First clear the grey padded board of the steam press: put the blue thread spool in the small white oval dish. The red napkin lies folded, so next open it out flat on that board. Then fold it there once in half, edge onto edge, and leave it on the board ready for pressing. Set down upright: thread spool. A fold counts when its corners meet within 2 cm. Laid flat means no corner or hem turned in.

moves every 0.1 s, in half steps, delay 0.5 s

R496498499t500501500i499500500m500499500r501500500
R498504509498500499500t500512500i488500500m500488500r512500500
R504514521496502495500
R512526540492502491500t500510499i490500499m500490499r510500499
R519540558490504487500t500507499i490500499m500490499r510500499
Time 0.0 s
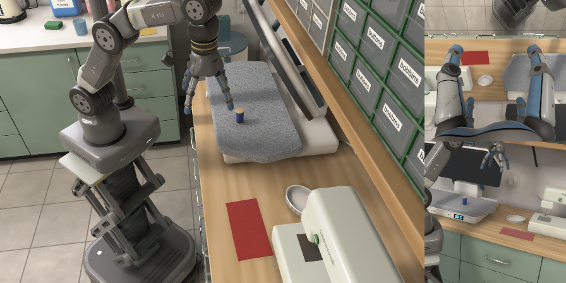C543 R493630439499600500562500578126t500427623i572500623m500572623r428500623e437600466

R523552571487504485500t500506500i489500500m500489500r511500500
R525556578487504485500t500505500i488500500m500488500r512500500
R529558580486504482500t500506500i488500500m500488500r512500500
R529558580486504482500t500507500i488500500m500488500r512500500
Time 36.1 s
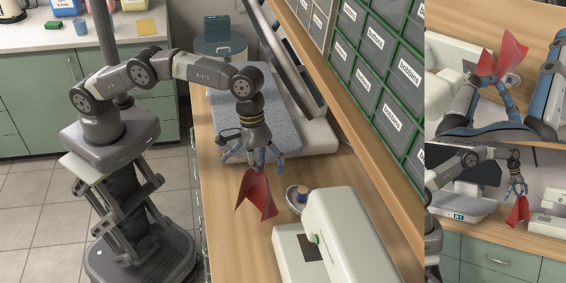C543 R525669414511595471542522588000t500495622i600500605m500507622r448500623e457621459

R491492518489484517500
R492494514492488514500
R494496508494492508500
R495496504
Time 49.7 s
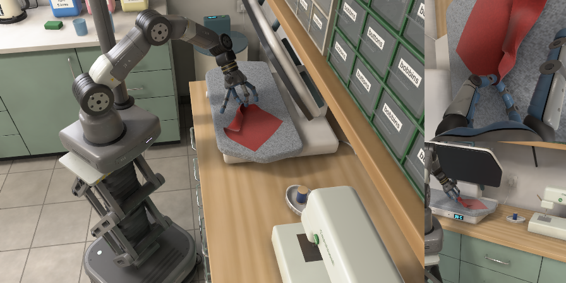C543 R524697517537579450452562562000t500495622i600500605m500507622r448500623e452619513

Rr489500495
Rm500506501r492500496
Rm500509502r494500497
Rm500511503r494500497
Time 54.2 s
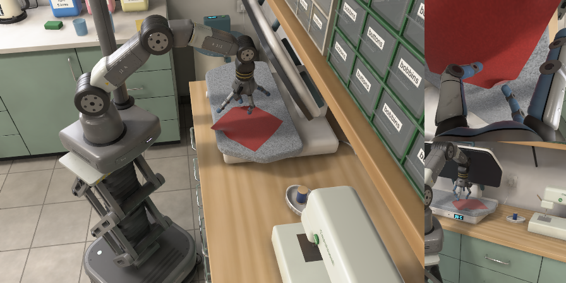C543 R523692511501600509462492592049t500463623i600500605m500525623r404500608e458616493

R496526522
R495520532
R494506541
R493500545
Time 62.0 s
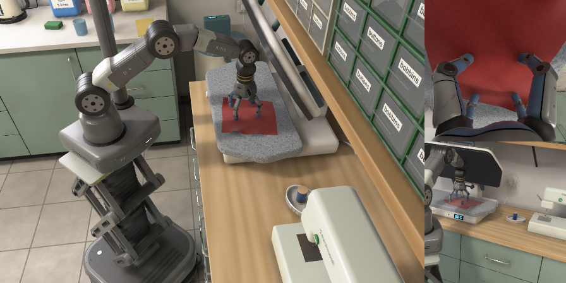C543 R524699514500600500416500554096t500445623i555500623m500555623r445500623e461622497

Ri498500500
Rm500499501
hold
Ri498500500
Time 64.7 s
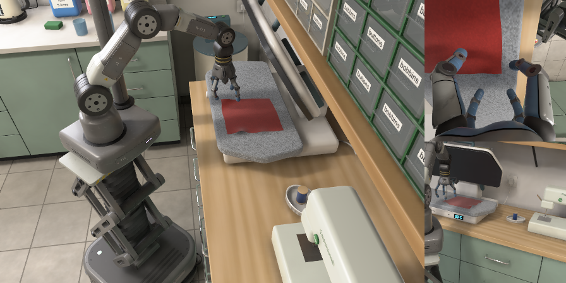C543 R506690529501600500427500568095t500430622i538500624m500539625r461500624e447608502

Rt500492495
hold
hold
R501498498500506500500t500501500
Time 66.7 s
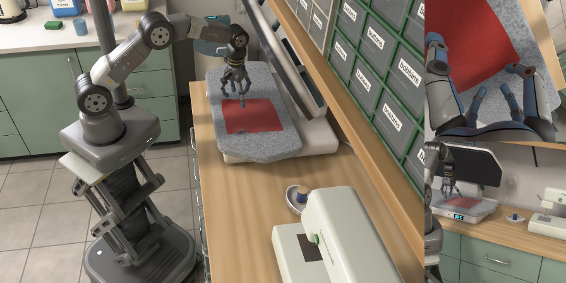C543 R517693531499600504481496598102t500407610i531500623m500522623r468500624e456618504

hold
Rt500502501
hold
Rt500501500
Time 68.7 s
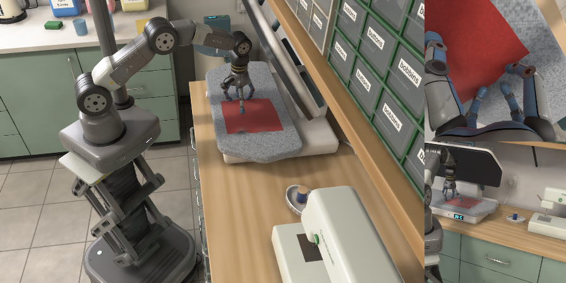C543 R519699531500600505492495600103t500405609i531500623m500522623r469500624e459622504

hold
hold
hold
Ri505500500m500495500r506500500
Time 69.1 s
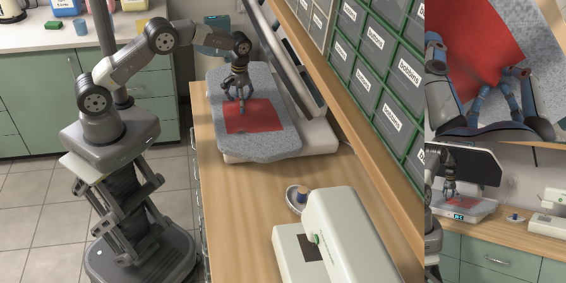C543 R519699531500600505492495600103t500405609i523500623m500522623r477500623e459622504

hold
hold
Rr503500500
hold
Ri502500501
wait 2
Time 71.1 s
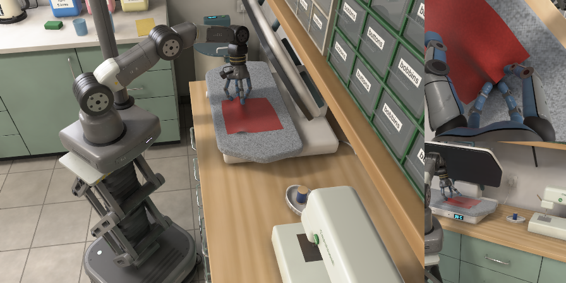C543 R520698531503593464492536593097t500405609i528500623m500515623r483500623e460636516

R497498488
hold
Rm500502501
Rm500500501
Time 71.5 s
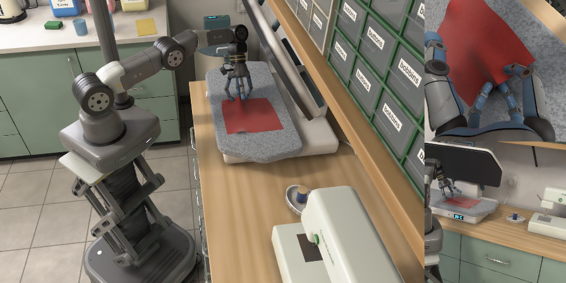C543 R521698529504587451493549587098t500405609i528500623m500517623r483500623e461645519

Rt500512508i510500500m500502501r490500500
Rt500533517i514500501m500502501r489500501
Rt500534515i514500500m500492500r488500501
Rt500533509i513500499r487500501
Rt500524502r487500500
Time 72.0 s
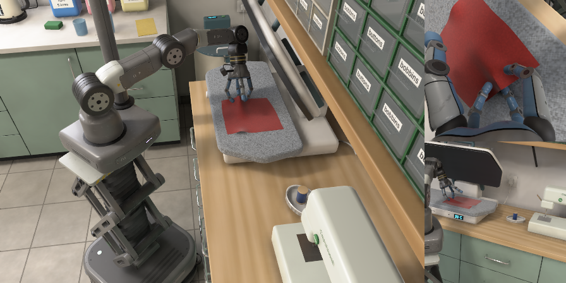C543 R521697528504587451493549587100t500405609i528500623m500519623r483500623e461643519

Rt500520499r487500500
Rt500516497m500498500r487500499
Rt500510497i501500500r489500499
hold
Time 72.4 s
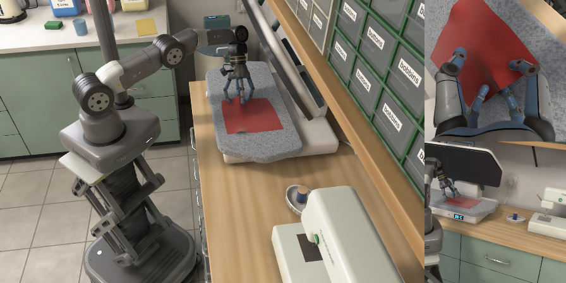C543 R521698528504587451493550587059t500441626i543500624m500514623r471500624e461643519

hold
hold
hold
hold
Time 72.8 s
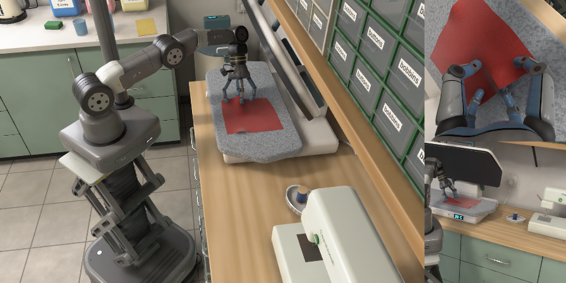C543 R521698527504587451493550587033t500463624i548500623m500510623r456500624e461643519

R495498496
hold
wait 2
Rt500517500m500491496r489500500
Rt500515502m500492497r486500499
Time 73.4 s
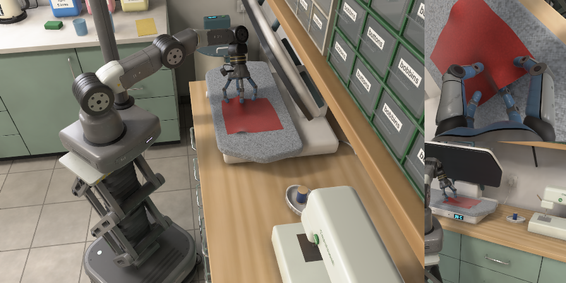C543 R521698527504587451493550587031t500465623i548500623m500510623r452500623e460642519

Rt500516501r481500497
Rt500519497r481500495
Rt500521493r481500493
Rr483500493
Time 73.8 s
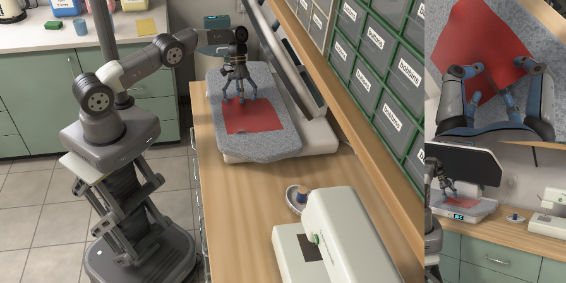C543 R520698527504587451493550587026t500468624i548500623m500508623r450500623e460642518

Rr487500495
Rr491500496
Rt500508496r493500497
Rr493500497
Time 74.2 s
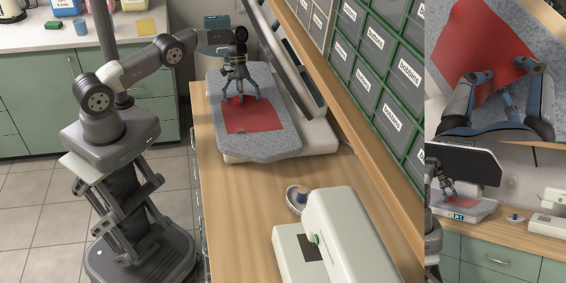C543 R520698527504587451493550587000t500489623i548500623m500502620r431500620e460642518

Rr494500497
Rr494500497
Rr494500496
Rr494500496
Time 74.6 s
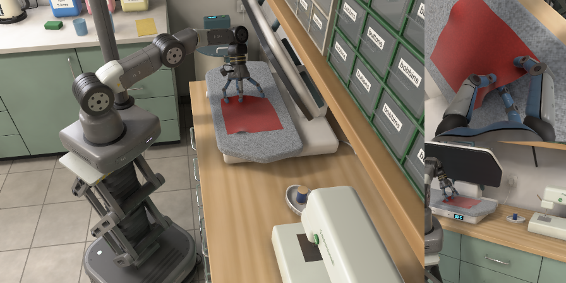C543 R520698527504587451493550587000t500493622i548500623m500506622r415500614e460642518

Rr496500497
hold
hold
hold
hold
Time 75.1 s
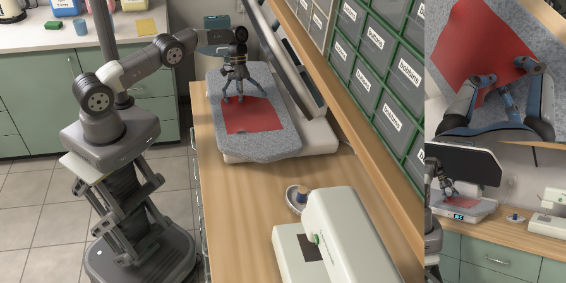C543 R520698527504587451493550587000t500494622i548500623m500507623r405500609e460642518

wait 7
R498496496504500498500
R498494493511498499500
R499490492520496498500
R499486492527496498500
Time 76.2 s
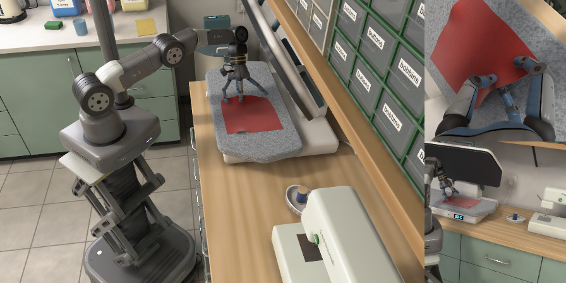C543 R520698527504587451493550587000t500494622i548500623m500508623r402500607e460642518

R500484490532498497500
R501484488534498496500
R501484486534496496500
R500484487534496499500
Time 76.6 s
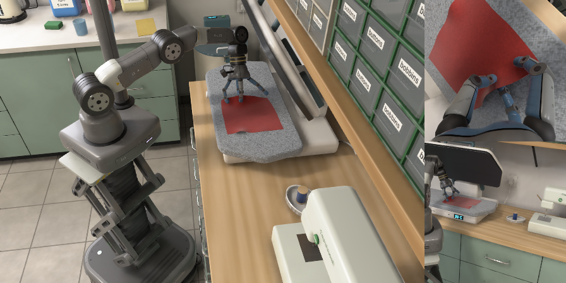C543 R521697526506590458492543590000t500495622i548500623m500508623r402500607e459634516

R501484488534496499500
R503486487532496497500
R503488487532496497500
R501488488530496498500
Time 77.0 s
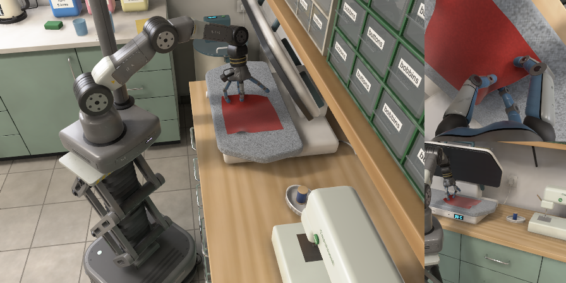C543 R522695525509598481490520598000t500495622i548500623m500508623r402500607e457621507

R501488493522498497500
R499490494514500498500
hold
R498498499503500500500
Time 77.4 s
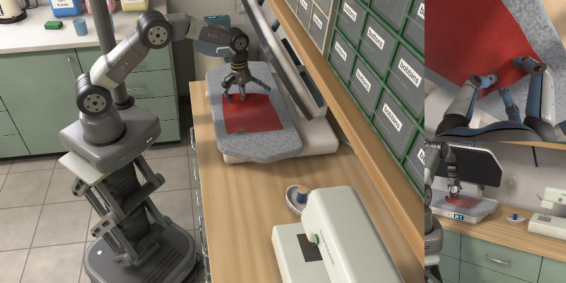C543 R523692523511599507487495599000t500495622i548500623m500508623r402500607e455614499

R497498500
hold
hold
hold
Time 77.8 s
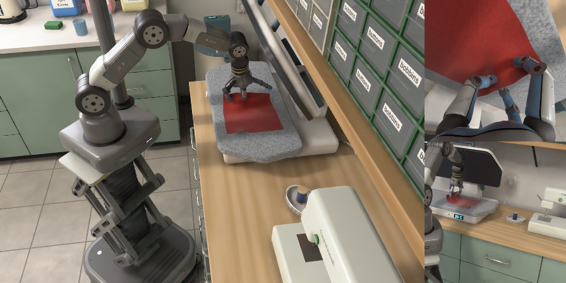C543 R523691522512598518486484598000t500495622i548500623m500508623r402500607e454612495

hold
hold
hold
hold
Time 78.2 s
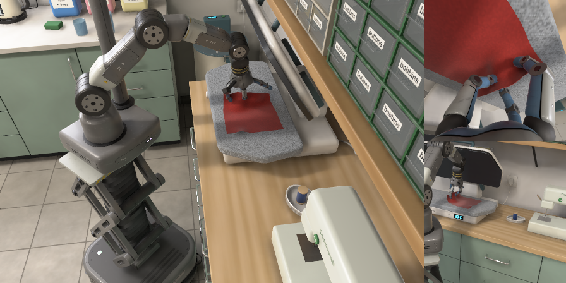C543 R523691522512597519486483598000t500495622i548500623m500508623r402500607e454612495

hold
hold
hold
hold
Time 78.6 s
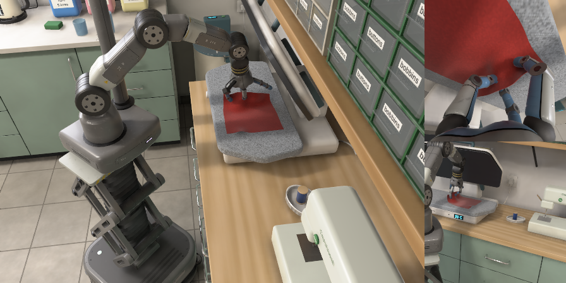C543 R523691522512597519486483598000t500495622i548500623m500508623r402500607e454612495

hold
hold
hold
hold
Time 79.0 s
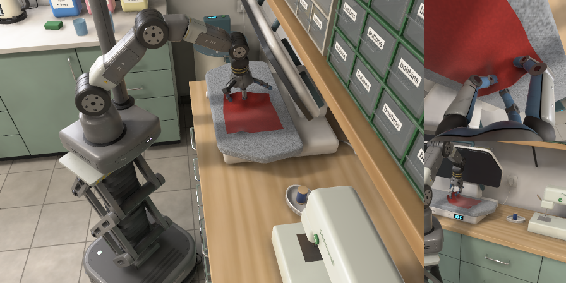C543 R523691522512597519486483598000t500495622i548500623m500508623r402500607e454612495

hold
hold
hold
hold
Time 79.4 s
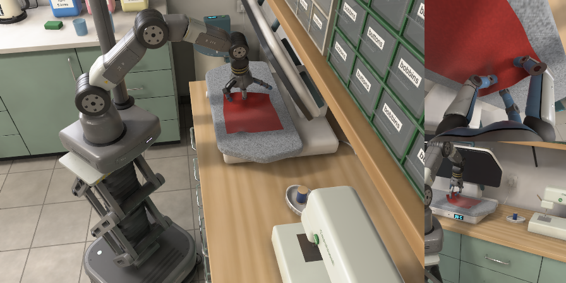C543 R523691522512597519486483598000t500495622i548500623m500508623r402500607e454612495

hold
hold
hold
hold
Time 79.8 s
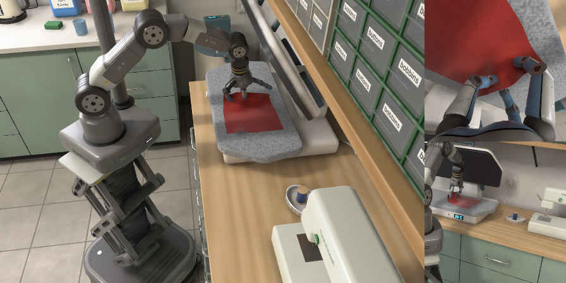C543 R523691522512597519486483598000t500496621i548500623m500509623r402500607e454612495

hold
hold
hold
hold
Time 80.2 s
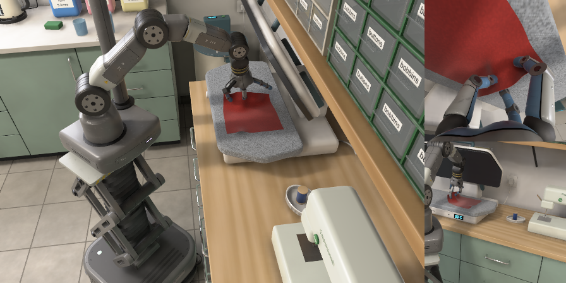C543 R523691522512597519486483598000t500496621i548500623m500509624r402500607e454612495

hold
hold
hold
hold
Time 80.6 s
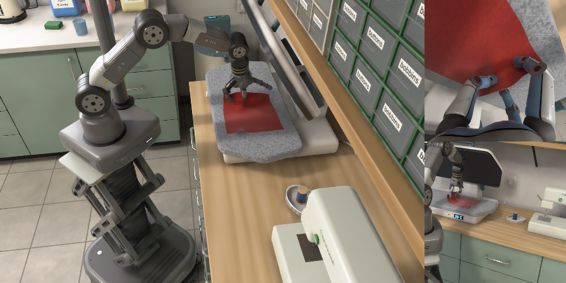C543 R523691522512597519486483598000t500496621i548500623m500509624r402500607e454612495

hold
hold
hold
hold
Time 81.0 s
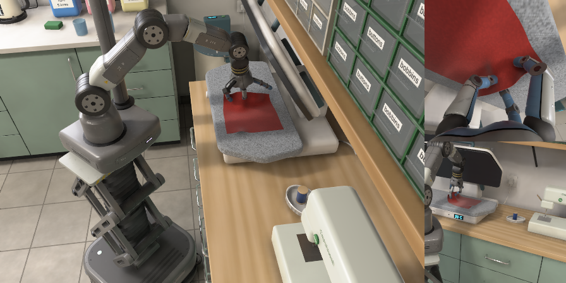C543 R523691522512597519486483598000t500496621i548500623m500509624r402500607e454612495

hold
hold
hold
hold
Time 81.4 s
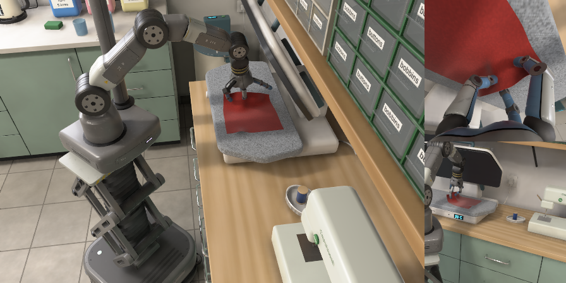C543 R523691522512597519486483598000t500496621i548500623m500509624r402500607e454612495

hold
hold
Ri495500500r503500502
Rr514500510
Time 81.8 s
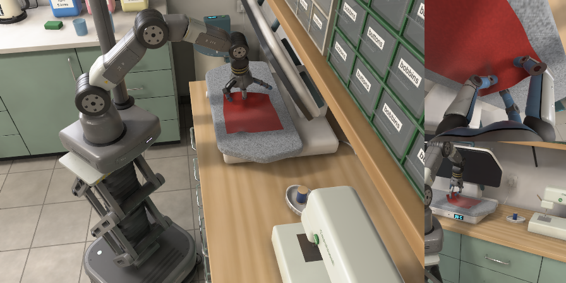C543 R523691522512597519486483598000t500496621i548500623m500509624r402500607e454612495

Rr517500512
Rr518500511
Rr518500509
Rr515500506
Rr512500504
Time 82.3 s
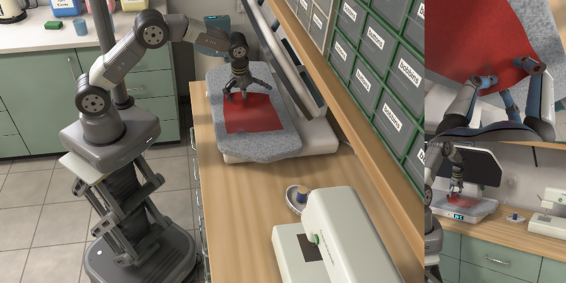C543 R523691522512597519486483598000t500496621i545500623m500509624r406500610e454612495

Rr509500502
Rr508500501
Rr507500500
Rr506500500
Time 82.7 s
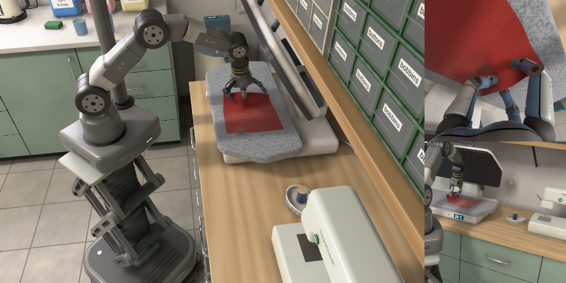C543 R523691522512597519486483598000t500496621i543500623m500509624r428500622e454612495

Rr506500499
Rr506500499
Rr505500499
R497496498
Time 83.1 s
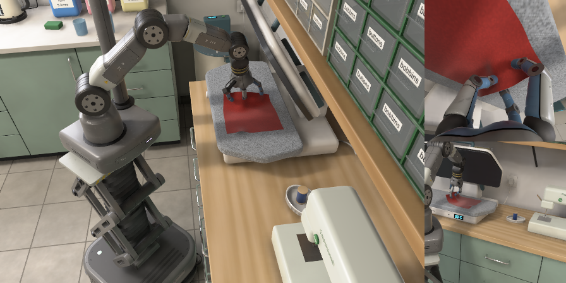C543 R523691522512597519486483598000t500496621i543500623m500509624r437500624e454612495

R498494493506500502500
R499492489512500504500
R499490484521498506500
R502490478527500508500
